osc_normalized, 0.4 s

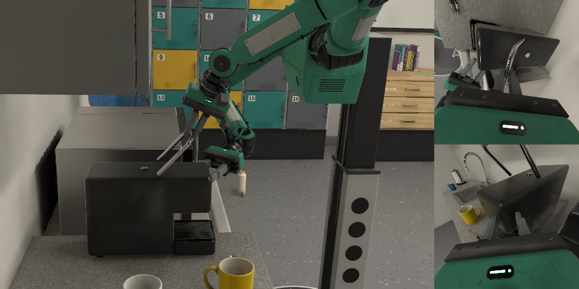R 474 413 183, 61 76 -21, 78 -63 1, 39. L 519 474 322, 37 -14 -92, 93 0 38, 11. Camera 608 1751 712, -12 -94 -31, -99 11 4

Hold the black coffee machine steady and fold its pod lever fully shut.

[0.000, 0.000, 0.000, 0.000, 0.000, 0.000, 0.31, -0.165, -0.003, -0.227, 0.006, 0.213, 0.009, 0.85]
